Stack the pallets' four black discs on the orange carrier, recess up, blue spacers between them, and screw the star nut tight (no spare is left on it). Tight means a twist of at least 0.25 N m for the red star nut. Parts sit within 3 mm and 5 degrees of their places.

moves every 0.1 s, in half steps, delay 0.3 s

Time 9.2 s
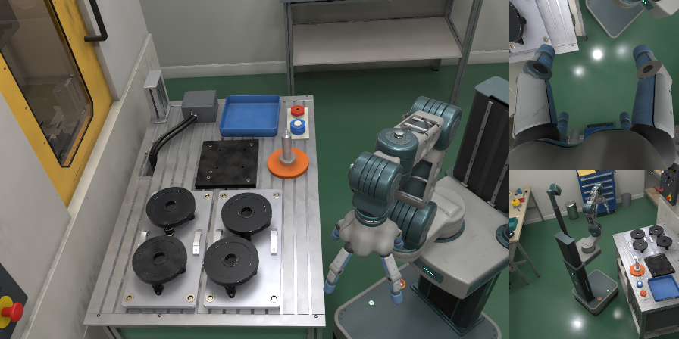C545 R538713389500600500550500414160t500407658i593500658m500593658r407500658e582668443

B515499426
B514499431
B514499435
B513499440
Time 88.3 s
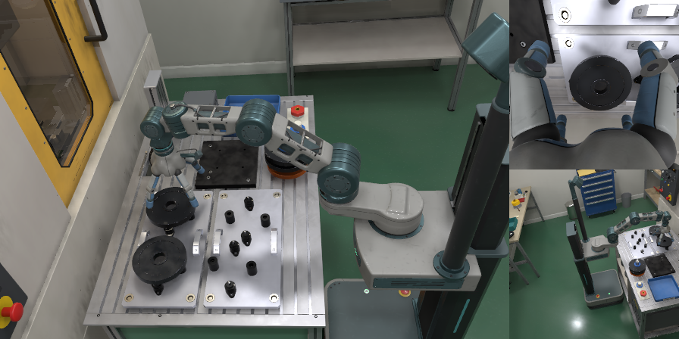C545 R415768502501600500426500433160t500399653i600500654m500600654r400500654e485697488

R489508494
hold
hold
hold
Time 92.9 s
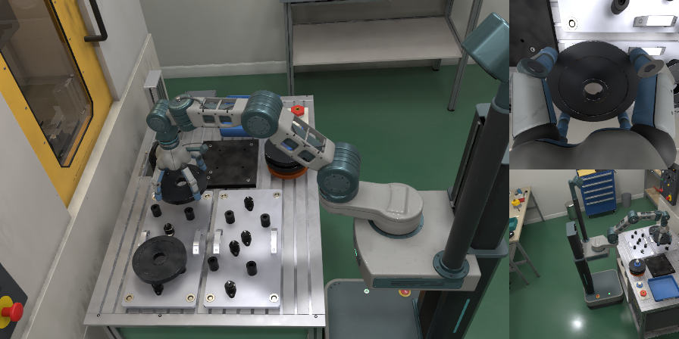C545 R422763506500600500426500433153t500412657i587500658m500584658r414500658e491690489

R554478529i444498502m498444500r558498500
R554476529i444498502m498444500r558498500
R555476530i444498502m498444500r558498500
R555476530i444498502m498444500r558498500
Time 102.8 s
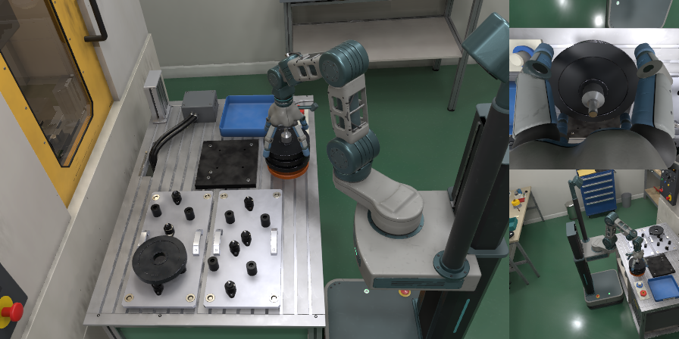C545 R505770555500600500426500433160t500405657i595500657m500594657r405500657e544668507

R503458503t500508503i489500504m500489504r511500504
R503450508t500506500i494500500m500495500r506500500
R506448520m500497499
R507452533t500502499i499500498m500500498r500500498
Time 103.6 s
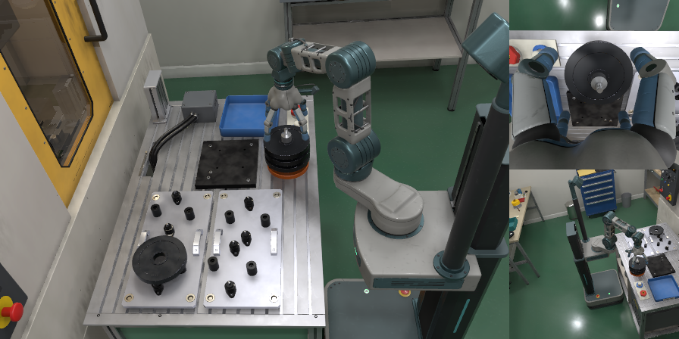C545 R506755559500600500426500433157t500412657i588500657m500588658r412500658e548667504

R517502559t500505500i495500500m500496500r504500500
R518502558t500504500i495500500m500491500r509500500
R517502559t500504500i495500500m500496500r504500500
R514502559t500504500i495500500m500492500r508500500
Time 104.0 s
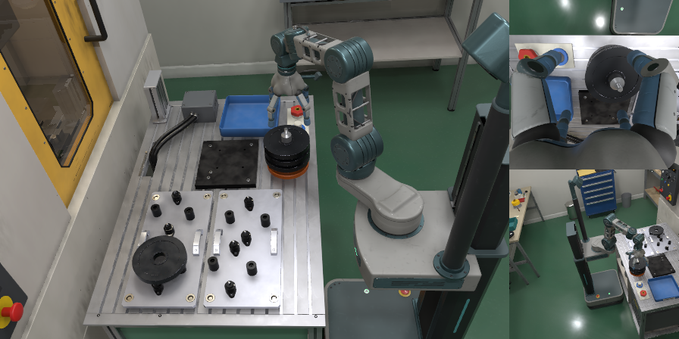C545 R510751571500600499426500433146t500418658i582500657m500583658r417500658e547668512

R512508558t500504500i495500500m500496500r504500500
R515514555t500504500i495500500m500491500r509500500
R515526552t500504500i495500500m500496500r504500500
R512536547t500510500i495500500m500496500r509500500
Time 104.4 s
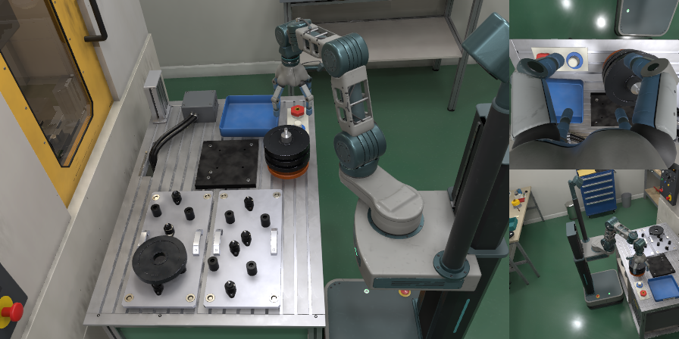C545 R513752583500600499426500433133t500424658i576500657m500576658r423500658e546671522

R508548537t500504500i495500500m500496500r504500500
R507556524t500508500i490500500m500490500r509500500
R506560514t500504500i495500500m500496500r504500500
R503560506t500510500i495500500m500492500r504500500
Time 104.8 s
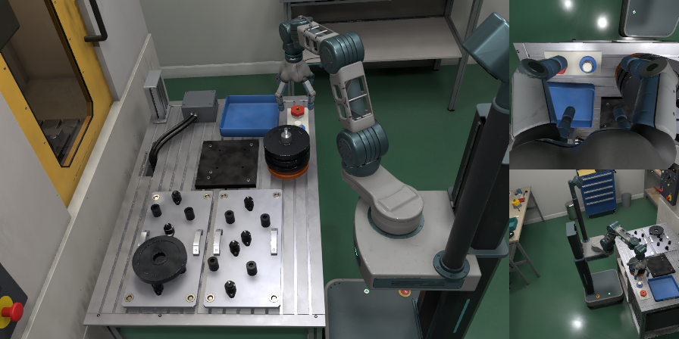C545 R516757595500600499426500433120t500430658i570500657m500570658r431500658e546675532

R500560500t500504500i495500500m500496500r504500500
R500560497t500505500i490500500m500490500r509500500
R500556497t500505500i495500500m500496500r504500500
R500550500i495500500m500495500r505500500
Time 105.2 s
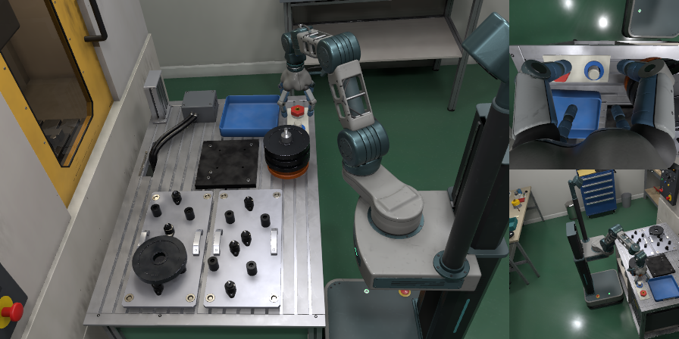C545 R517770599500600499426500433105t500439658i563500657m500563658r438500658e544679537

R500542500t500505500i495500500m500495500r505500500
R501532499t500505500i490500500r510500500
R500522500t500505500i495500500m500495500r505500500
R500514500t500505500i495500500m500495500r506500500
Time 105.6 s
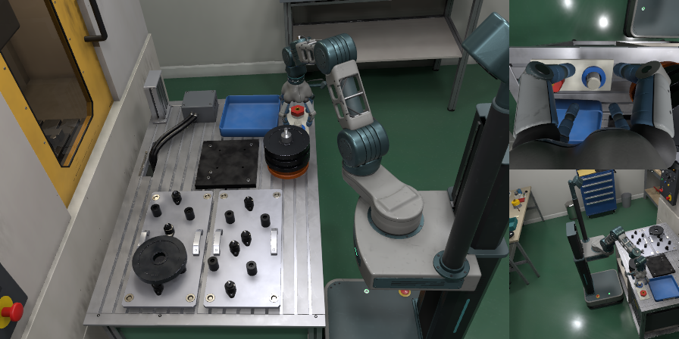C545 R517782598500600499426500433091t500445658i556500657m500556658r444500658e543682541

R500508500t500503499i496500499m500495499r505500499
Rt500513497i480500495m500481495r520500495
Rt500505499i493500499m500492498r508500498
Rt500499501i503500501m500502501r497500501
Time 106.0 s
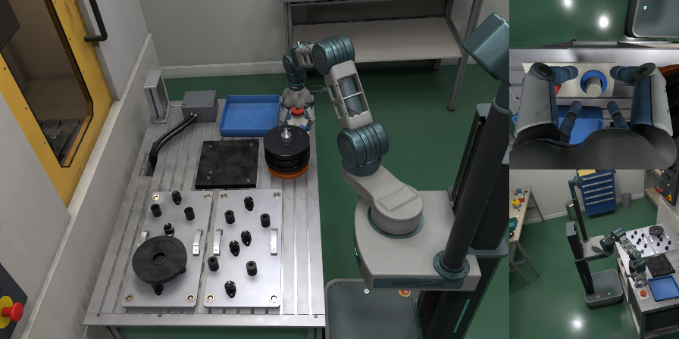C545 R517787598500600500426500433080t500451658i549500658m500550658r451500658e542683543

Rt500492501i511500502m500510502r489500502
R499504499t500494501
R499508499
R499510499
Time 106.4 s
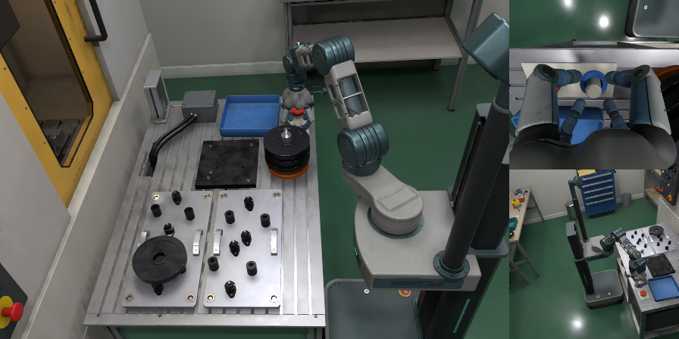C545 R517788598500600500426500433063t500458657i540500656m500540656r461500656e542684543

R499510501
R499512501r499500500
R500512500
R499512499
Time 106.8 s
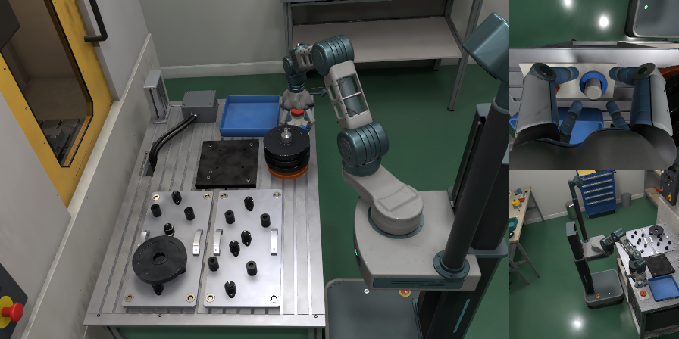C545 R517789598500600500426500433077t500452658i548500657m500548657r453500657e542684543

R500510500
R499512501
R499510501
R500506500
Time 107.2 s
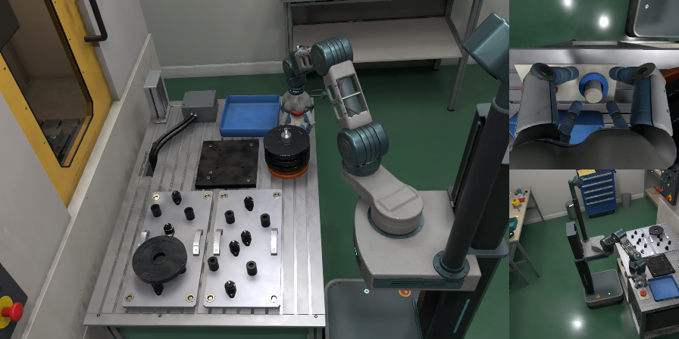C545 R517792598500600500426500433077t500452658i548500657m500548657r452500657e541685544

R500504500
hold
R501502501
hold
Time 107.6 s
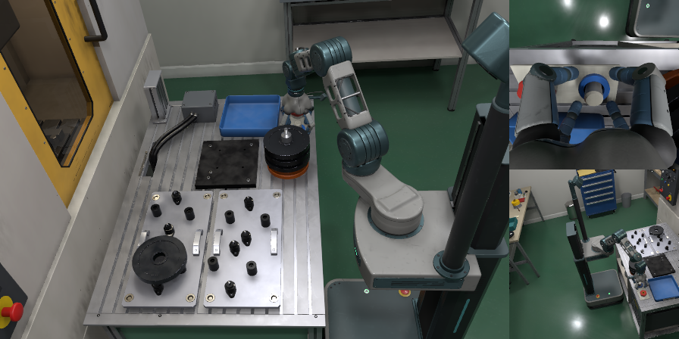C545 R517794598500600500426500433077t500452658i548500657m500548657r452500657e541686545

R501502499
R500504500
hold
R500500500
hold
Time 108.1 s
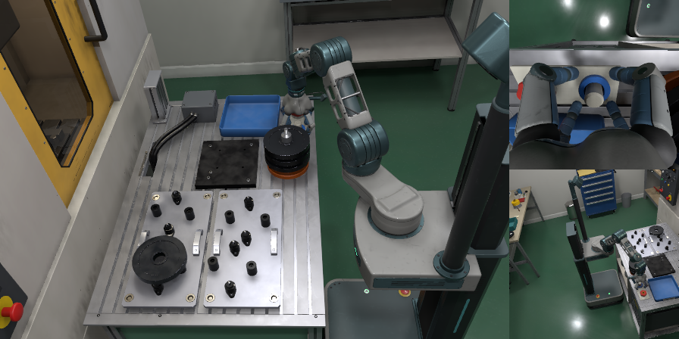C545 R517794599500600500426500433077t500452657i548500657m500548657r452500657e541686545

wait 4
Rt500505500i496500500m500495500r505500500
hold
Rt500505500i496500500
Rt500505500i496500500m500496500r505500500
Rt500505500i496500500m500496500r505500500
Rt500505500i496500500m500496500
Rt500505500i496500500m500496500r504500500
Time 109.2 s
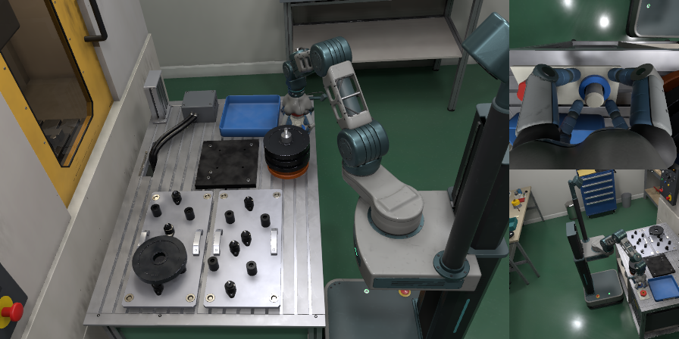C545 R517794599500600500426500433068t500456658i544500657m500544657r457500657e541686545

Rt500505500i496500500m500496500r504500500
Rt500505500i496500500m500496500r504500500
Rt500505500i496500500m500496500r504500500
Rt500500499i496500501m500501500r499500500
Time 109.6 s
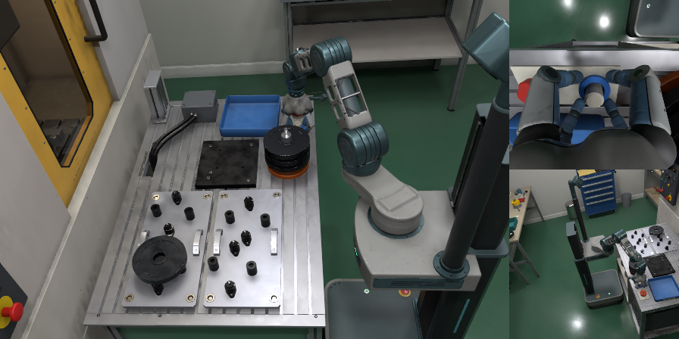C545 R517794599500600500426500433058t500462657i540500657m500539657r462500657e541686545

Rt500503499i496500499m500495499r504500499
Rt500508497i490500496m500488496r512500496
Rt500513495i484500493m500481493r519500493
Ri483500493m500481493r519500493
Rt500512496i484500494
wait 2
